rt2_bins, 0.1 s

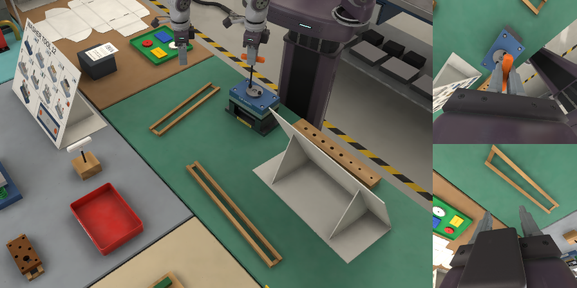R 393 -283 1030, 0 1 -100, 76 65 1, 60. L 352 -16 1105, 0 0 -100, -95 -31 0, 15. Base. Camera 1384 559 1974, -55 -39 -74, -57 82 0

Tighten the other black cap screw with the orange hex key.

0 128 128 128 128 128 128 91 128 128 128 128 128 128 254 128 128 128
